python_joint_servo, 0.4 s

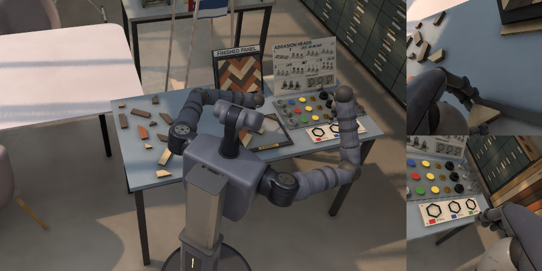R joints 77 36 -30 99 51 -115 32, 572 -254 361, 0 0 -100, 100 0 0, 96, tips 15 -12 123, 21 106 124, 4 106 125, -13 107 122, -28 104 102. L joints 82 23 -97 71 64 -108 142, 598 221 48, 0 0 -100, 7 -100 0, 24, tips 16 -27 124, 24 -66 125, 6 -66 126, -10 -43 56, -22 -42 50. Torso joints 703. Base. Camera -859 -386 1530, 61 34 -72, 52 -85 5
right.servo_j([1.345, 0.623, -0.520, 1.720, 0.897, -2.012, 0.567])
right.gripper.move(0.096)
right.move_thumb(0.015, -0.012, 0.123)
right.move_index(0.021, 0.106, 0.124)
right.move_middle(0.004, 0.106, 0.125)
right.move_ring(-0.013, 0.107, 0.122)
right.move_little(-0.028, 0.104, 0.102)
left.servo_j([1.430, 0.397, -1.689, 1.248, 1.117, -1.891, 2.479])
left.gripper.move(0.024)
left.move_thumb(0.016, -0.027, 0.124)
left.move_index(0.024, -0.066, 0.125)
left.move_middle(0.006, -0.066, 0.126)
left.move_ring(-0.010, -0.043, 0.056)
left.move_little(-0.022, -0.042, 0.050)
torso.move(0.703)
base.move(0.000, 0.000, 0.000)

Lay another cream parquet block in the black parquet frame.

right.servo_j([1.345, 0.623, -0.519, 1.721, 0.897, -2.012, 0.567])
left.servo_j([1.403, 0.378, -1.692, 1.212, 1.103, -1.869, 2.484])
left.gripper.move(0.009)
left.move_thumb(0.016, -0.039, 0.121)
left.move_index(0.023, -0.061, 0.124)
left.move_middle(0.006, -0.059, 0.123)
left.move_ring(-0.010, -0.042, 0.057)
left.move_little(-0.021, -0.042, 0.051)
